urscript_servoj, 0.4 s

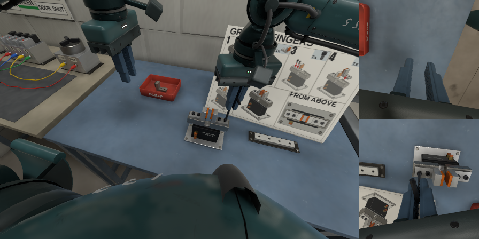R joints 101 21 -84 102 -78 98 -116, 396 -27 1027, 0 0 -100, -33 94 0, 5. L joints 119 58 -93 117 -67 102 -30, 369 237 1081, 0 0 -100, -100 1 0, 20. Torso joints 357. Base. Head 17 50. Camera 103 23 1281, 62 19 -76, 29 -96 0
servoj([1.7623, 0.3602, -1.4609, 1.7864, -1.3529, 1.7042, -2.0289]) # right
rq_move(244) # right
servoj([2.0742, 1.0141, -1.6247, 2.0339, -1.1647, 1.7813, -0.5209]) # left
rq_move(209) # left
set_torso([0.357])
set_base([0.000, 0.000, 0.0000])
set_head([0.2965, 0.8704])

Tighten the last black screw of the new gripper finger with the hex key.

servoj([1.7679, 0.3613, -1.4805, 1.7897, -1.3513, 1.6848, -1.9294]) # right
rq_move(255) # right
